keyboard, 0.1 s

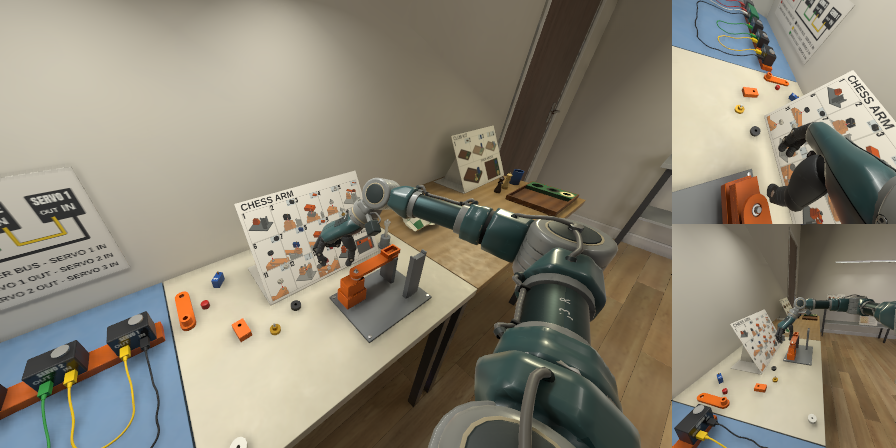R -1 450 515, 0 100 0, -99 0 12, 49, tips 15 15 124, 23 79 126, 6 79 125, -10 41 66, -22 39 59. Base. Head -44 33. Camera 1370, 0 54 84, 100 0 0

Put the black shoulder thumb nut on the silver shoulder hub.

> a20 f6 s7 q8
